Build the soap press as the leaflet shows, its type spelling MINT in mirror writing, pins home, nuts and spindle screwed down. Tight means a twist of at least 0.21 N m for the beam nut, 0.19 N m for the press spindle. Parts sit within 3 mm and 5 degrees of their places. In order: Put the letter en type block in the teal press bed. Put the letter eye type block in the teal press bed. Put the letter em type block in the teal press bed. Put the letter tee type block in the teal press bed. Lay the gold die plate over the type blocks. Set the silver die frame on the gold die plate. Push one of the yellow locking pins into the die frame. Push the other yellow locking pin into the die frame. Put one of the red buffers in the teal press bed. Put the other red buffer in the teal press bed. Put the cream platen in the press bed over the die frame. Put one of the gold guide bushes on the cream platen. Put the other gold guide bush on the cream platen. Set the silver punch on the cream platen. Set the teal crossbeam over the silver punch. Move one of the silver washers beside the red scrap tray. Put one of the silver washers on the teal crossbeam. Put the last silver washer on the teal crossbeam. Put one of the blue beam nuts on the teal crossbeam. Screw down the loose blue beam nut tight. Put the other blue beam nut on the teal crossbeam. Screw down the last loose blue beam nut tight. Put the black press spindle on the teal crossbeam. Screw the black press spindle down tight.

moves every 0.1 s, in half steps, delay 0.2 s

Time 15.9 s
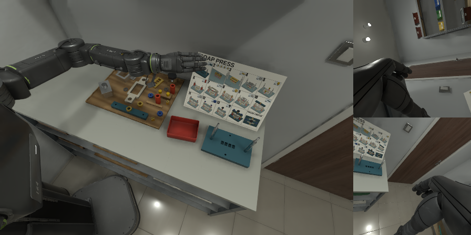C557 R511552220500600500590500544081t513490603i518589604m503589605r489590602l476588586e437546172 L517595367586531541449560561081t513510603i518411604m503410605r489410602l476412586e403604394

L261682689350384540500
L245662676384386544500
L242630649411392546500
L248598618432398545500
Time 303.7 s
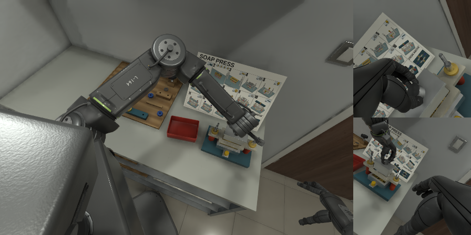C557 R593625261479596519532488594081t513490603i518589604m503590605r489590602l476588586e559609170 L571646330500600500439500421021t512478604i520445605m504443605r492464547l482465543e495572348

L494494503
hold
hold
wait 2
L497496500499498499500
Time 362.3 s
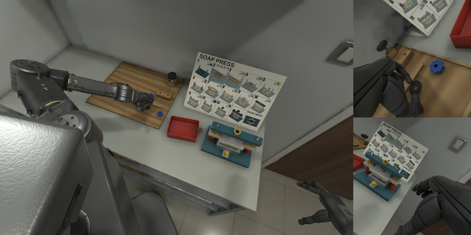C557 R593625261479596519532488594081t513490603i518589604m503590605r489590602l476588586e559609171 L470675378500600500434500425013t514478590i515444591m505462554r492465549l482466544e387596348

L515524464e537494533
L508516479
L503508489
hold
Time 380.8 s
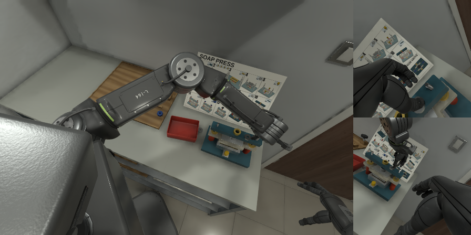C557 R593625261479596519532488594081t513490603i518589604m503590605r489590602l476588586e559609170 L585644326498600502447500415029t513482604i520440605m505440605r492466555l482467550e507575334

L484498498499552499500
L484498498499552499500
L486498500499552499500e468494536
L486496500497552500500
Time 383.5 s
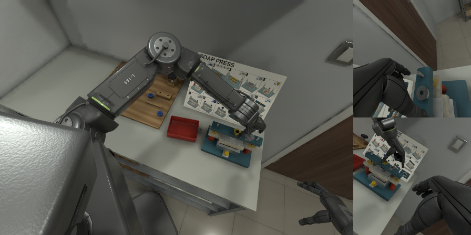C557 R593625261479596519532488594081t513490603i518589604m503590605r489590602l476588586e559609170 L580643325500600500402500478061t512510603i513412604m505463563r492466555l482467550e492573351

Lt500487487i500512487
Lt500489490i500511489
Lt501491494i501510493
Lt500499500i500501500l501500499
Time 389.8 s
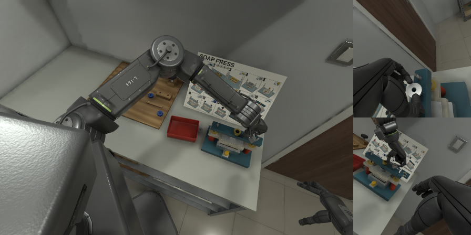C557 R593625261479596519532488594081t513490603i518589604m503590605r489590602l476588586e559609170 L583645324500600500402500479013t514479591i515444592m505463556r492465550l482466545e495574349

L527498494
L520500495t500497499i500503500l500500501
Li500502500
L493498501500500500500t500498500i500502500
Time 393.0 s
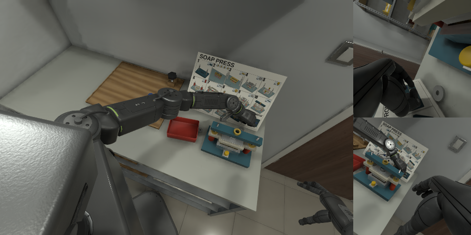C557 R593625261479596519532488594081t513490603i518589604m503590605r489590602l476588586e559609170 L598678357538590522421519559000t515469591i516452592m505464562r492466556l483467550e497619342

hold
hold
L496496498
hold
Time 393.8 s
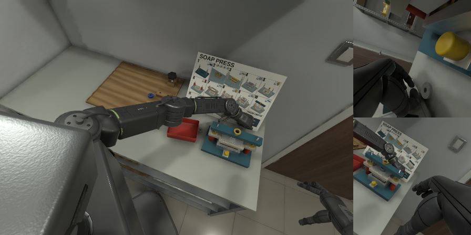C557 R593625261479596519532488594081t513490603i518589604m503590605r489590602l476588586e559609170 L598683357539589522422519560000t515469591i516452592m505464562r492466556l483467550e500622337

L490504493
L489512488
L488518487
L489518491
L492512494
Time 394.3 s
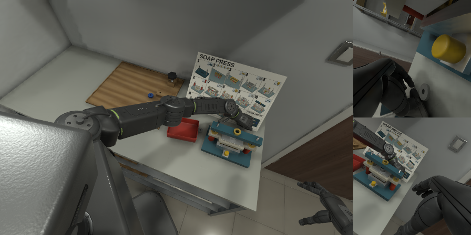C557 R593625261479596519532488594081t513490603i518589604m503590605r489590602l476588586e559609170 L598684356539589522422519560000t515469591i516452592m505464562r492466556l483467550e499622337

L493506496
hold
hold
hold
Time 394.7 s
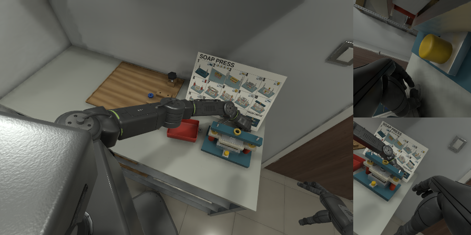C557 R593625261479596519532488594081t513490603i518589604m503590605r489590602l476588586e559609170 L597686355539589522422519560000t514469591i516452592m505464562r492466556l483467550e499624336

hold
hold
L494496497
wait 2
L493496498
hold
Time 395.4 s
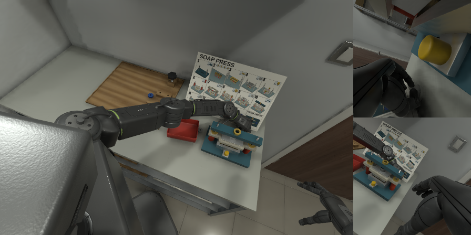C557 R593625261479596519532488594081t513490603i518589604m503590605r489590602l476588586e559609170 L597686355539589522422519560000t514469590i516452592m505464562r492466556l483467550e499624336

hold
hold
hold
hold
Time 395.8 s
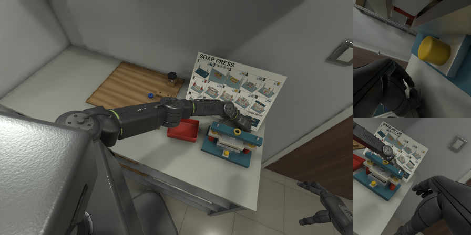C557 R593625261479596519532488594081t513490603i518589604m503590605r489590602l476588586e559609170 L597686355539590522422519560000t514469590i516452592m505464562r492466556l483467550e498624337

L496498498
L493500498
L487500498
L477502499
L470500501
L465500501
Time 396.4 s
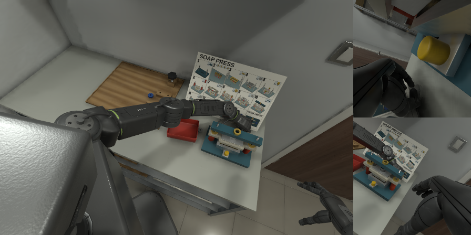C557 R593625261479596519532488594081t513490603i518589604m503590605r489590602l476588586e559609170 L597686355539589522422519560000t514468590i516452592m505464562r492466556l483467550e498624337

L460500502
L459500500
L458498502
L459498500
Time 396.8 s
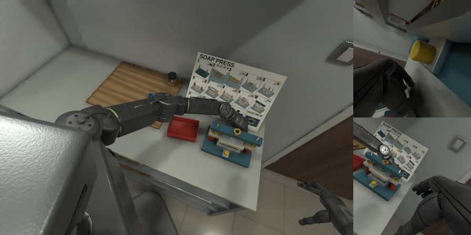C557 R593625261479596519532488594081t513490603i518589604m503590605r489590602l476588586e559609170 L593687355539589523422519560000t514468590i516452592m505464562r492466556l483467550e491625344

L459500503
L460502502
L460504502
L462504500
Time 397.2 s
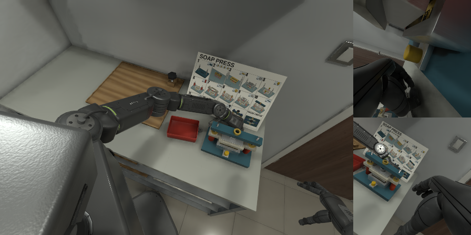C557 R593625261479596519532488594081t513490603i518589604m503590605r489590602l476588586e559609170 L587687356539589522422519560000t514468590i516452592m505464562r492466556l483467550e484625350

L465502501
L472502502
hold
hold
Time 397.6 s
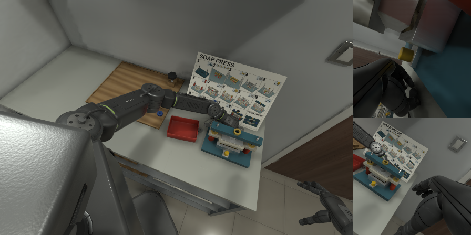C557 R593625261479596519532488594081t513490603i518589604m503590605r489590602l476588586e559609170 L581688356539589523422519560000t514468590i516452592m505464562r492466556l483467550e479624354

hold
hold
L507492499t501502501
L518484499t501503502
L534484498501500499500
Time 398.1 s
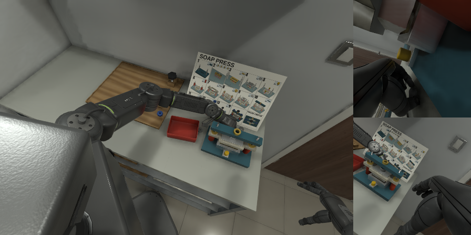C557 R593625261479596519532488594081t513490603i518589604m503590605r489590602l476588586e559609170 L579688357539589522422519560000t514467590i516452592m505464562r492466556l483467550e477624355

L547486497t500500501
L552490497t500499499
L555492497t500499499
L557492496
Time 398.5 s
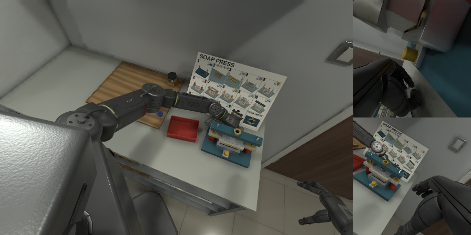C557 R593625261479596519532488594081t513490603i518589604m503590605r489590602l476588586e559609170 L584686357539589522422519560000t515470591i516452592m505464562r492466556l483467550e481624353

L555494494
L547498491
L533504488
hold
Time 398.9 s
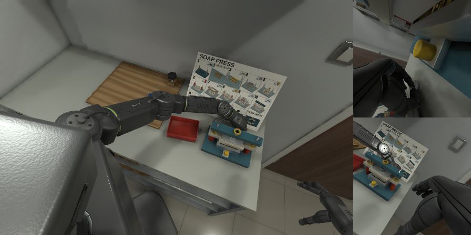C557 R593625261479596519532488594081t513490603i518589604m503590605r489590602l476588586e559609170 L593685356539589522422519560000t515469590i516452592m505464562r492466556l483467550e491625344

L504502493
hold
hold
hold
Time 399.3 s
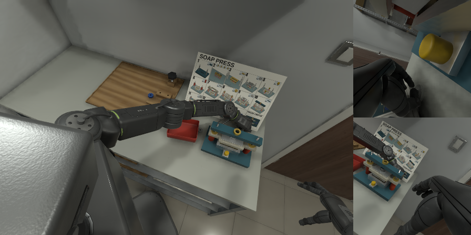C557 R593625261479596519532488594081t513490603i518589604m503590605r489590602l476588586e559609170 L598686355539589522422519560000t515469590i516452592m505464562r492466556l483467550e499624335

hold
hold
L496500498
hold
L494502497
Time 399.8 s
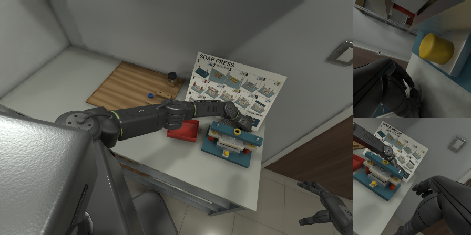C557 R593625261479596519532488594081t513490603i518589604m503590605r489590602l476588586e559609170 L598686355539589523422519560000t515469590i516452592m505464562r492466556l483467550e500624335

L494504497
hold
L494500497
hold
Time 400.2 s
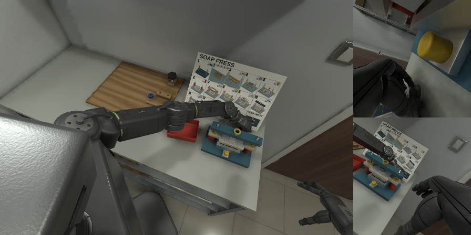C557 R593625261479596519532488594081t513490603i518589604m503590605r489590602l476588586e559609170 L598687355539589523422519560000t514468589i516452592m505464562r492466556l483467550e502623332

L493500498t501501502
L489502500
L486502500t501502502
L482502498
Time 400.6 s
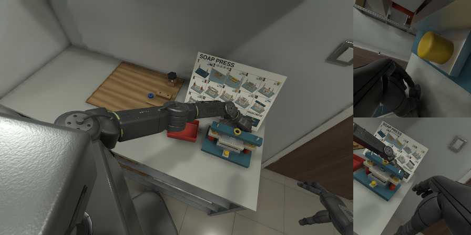C557 R593625261479596519532488594081t513490603i518589604m503590605r489590602l476588586e559609170 L598687355539589523422519560000t514467589i516452592m505464562r492466556l483467550e502623332

L479502498t501504503i500501500
L473502498
L472502496t501504503
L470502498t501504503i500502500
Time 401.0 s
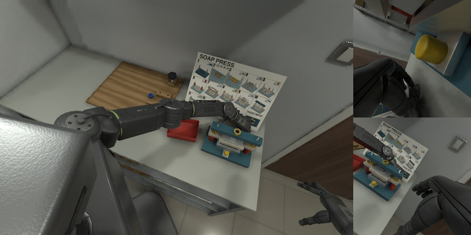C557 R593625261479596519532488594081t513490603i518589604m503590605r489590602l476588586e559609170 L597687355539589523422519560000t514467590i515452592m505464562r492466556l483467550e498624336

L472502496
L477502499t501505503i500502499
Lt502505503
hold
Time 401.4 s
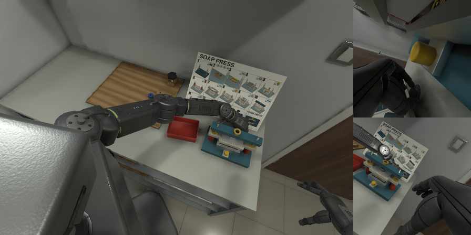C557 R593625261479596519532488594081t513490603i518589604m503590605r489590602l476588586e559609170 L593687355539589523422519560000t514467590i515452592m505464562r492466556l483467550e492626342

Li500499500
Li500499500
hold
Lt502503502
hold
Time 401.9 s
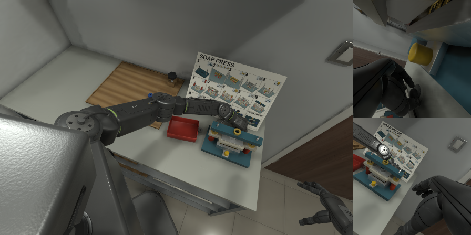C557 R593625261479596519532488594081t513490603i518589604m503590605r489590602l476588586e559609170 L592687355539589523422519560000t514468591i516452591m505464562r492466556l483467550e490626344

hold
L490504498
L483504500t502503501
L476502501
L470502501
L466502502t502504502
L463504502
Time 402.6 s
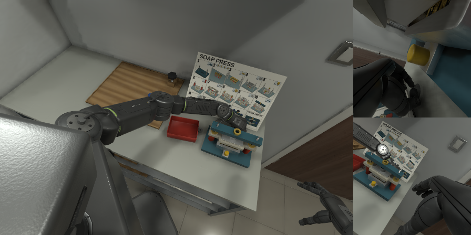C557 R593625261479596519532488594081t513490603i518589604m503590605r489590602l476588586e559609170 L591687355539589523422519560000t515468590i516452591m505464562r492466556l483467550e489626346

L463504502
L462504503
L462504503t501503502
L463502502
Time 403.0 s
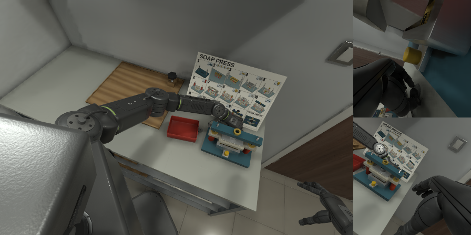C557 R593625261479596519532488594081t513490603i518589604m503590605r489590602l476588586e559609170 L586687355539589523422519560000t515469590i516452591m505464562r492466556l483467550e484626350

L466502502t501504502
L469504502
hold
L484504501
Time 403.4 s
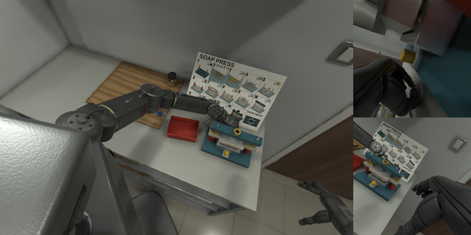C557 R593625261479596519532488594081t513490603i518589604m503590605r489590602l476588586e559609170 L581687356539589523422519560000t515469590i516452591m505464562r492466556l483467550e478625354

hold
hold
hold
hold
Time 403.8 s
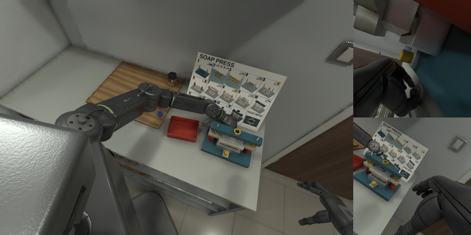C557 R593625261479596519532488594081t513490603i518589604m503590605r489590602l476588586e559609170 L580687356539589523422519560000t515469590i516452591m505464562r492466556l483467550e476625355

L496494498
L494490500499500501500t501507502i500497500
L494490500494496508500t501513502i499491500
L493492501487492518500t500519501i498486500
L493496501480490528500t499520500i498486500
L493498504475488535500t499517499
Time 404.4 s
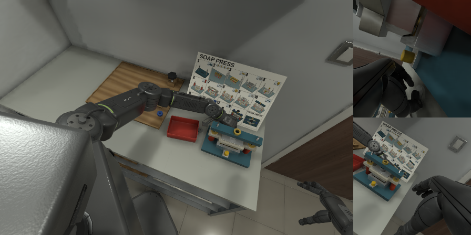C557 R593625261479596519532488594081t513490603i518589604m503590605r489590602l476588586e559609170 L579686356538590522422518560006t515475592i515449591m505464562r492466556l483467550e476624356

L493500504474488539500t499510498
L494500506474488539500i500499500
L493498504475490538500t500500498
L494498503477492533500t501497498
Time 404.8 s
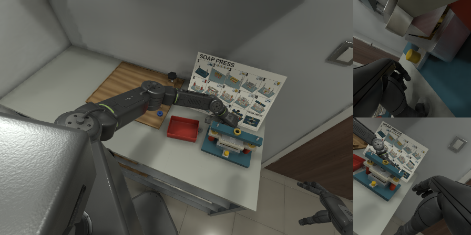C557 R593625261479596519532488594081t513490603i518589604m503590605r489590602l476588586e559609170 L578686357521597513416511553033t514495592i513435592m505464562r492466556l483467550e481621354

L494496500482496522500t501494499
L496496498490498512500t500493499
Lt500494500
hold
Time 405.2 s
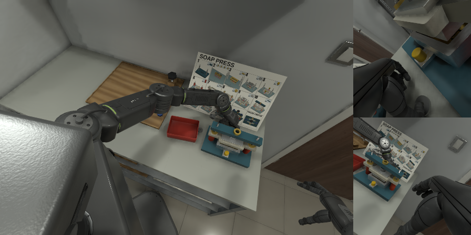C557 R593625261479596519532488594081t513490603i518589604m503590605r489590602l476588586e559609170 L577686357503600501412502548030t514492591i513435592m505464562r492466556l483467550e489620349

Lt500498500
hold
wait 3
L497498500
hold
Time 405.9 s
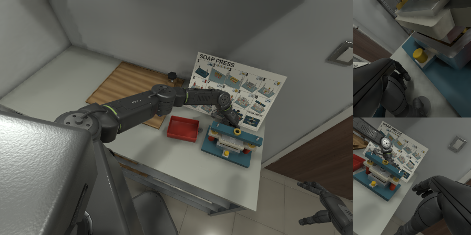C557 R593625261479596519532488594081t513490603i518589604m503590605r489590602l476588586e559609170 L577686357500600499412501548024t514486591i513435592m505464562r492466556l483467550e490619348

hold
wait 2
L487496504
L477496511
L467496518503498500500
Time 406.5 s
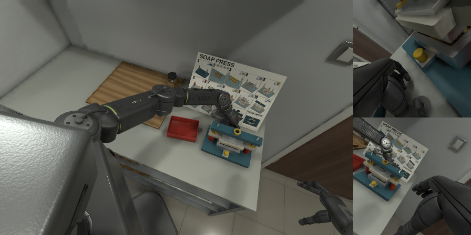C557 R593625261479596519532488594081t513490603i518589604m503590605r489590602l476588586e559609170 L577686357500600499412501548024t514486591i513435592m505464562r492466556l483467550e491619348

L463498519
L468506516
L479514509
L489514503
